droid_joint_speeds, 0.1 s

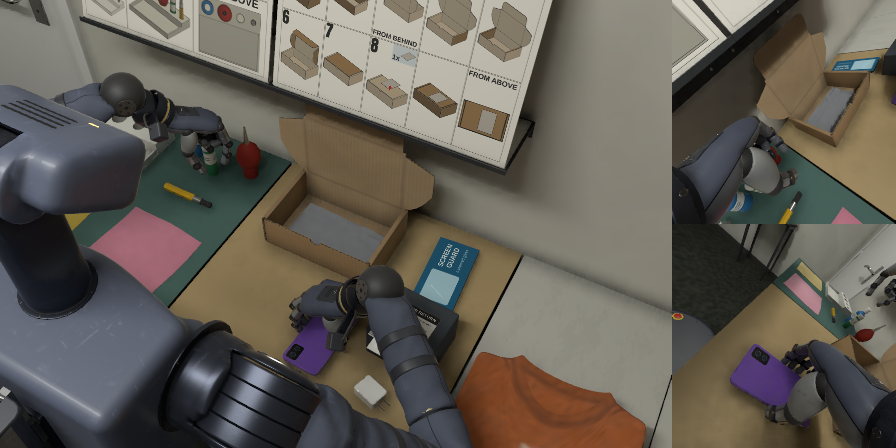R joints 23 39 -45 111 68 -69 -43, 392 -91 22, 0 0 -100, 3 100 0, 67, tips 15 7 125, 21 88 125, 4 90 125, -12 88 122, -28 87 109. L joints 44 58 -46 109 68 -59 13, 539 221 167, 0 -14 -99, -87 50 -6, 16, tips 15 -25 124, 15 -68 125, 7 -43 74, -10 -40 66, -21 -39 60. Torso joints 728. Base. Camera -189 -482 1135, 56 34 -76, 50 -87 -2

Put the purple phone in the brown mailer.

[0.04, 0.01, 0.02, 0.07, 0.03, -0.06, 0.07, 0.46, 0.000, 0.000, 0.000, 0.000, 0.000, 0.000, 0.000, 0.000, 0.000, 0.000, 0.000, 0.000, 0.000, 0.000, 0.000, 0.00, 0.00, 0.00, 0.00, 0.00, 0.00, 0.00, 0.84, 0.000, 0.000, 0.000, 0.000, 0.000, 0.000, 0.000, 0.000, 0.000, 0.000, 0.000, 0.000, 0.000, 0.000, 0.000, 0.000, 0.000, 0.000, 0.00]
